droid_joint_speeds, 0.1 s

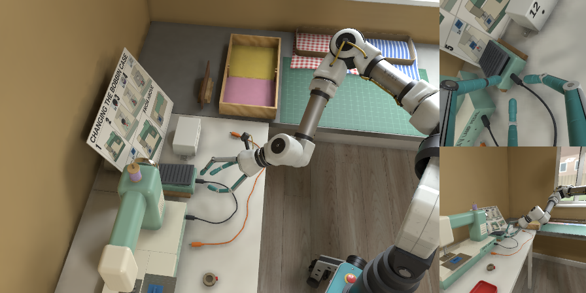R joints 102 25 -126 120 15 -57 -75, 638 89 819, 68 34 -65, -58 -29 -76, 45, tips 0 -29 199, 25 14 200, -25 14 200. Torso joints 254. Base. Camera 198 714 1982, 33 -51 -79, -84 -55 1

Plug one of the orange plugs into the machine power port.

[0.08, -0.28, 0.13, 0.16, 0.16, -0.17, 0.01, 0.74, 0.000, 0.000, 0.000, 0.000, 0.000, 0.000, 0.000, 0.000, 0.000, 0.000, 0.000, 0.000, 0.00]
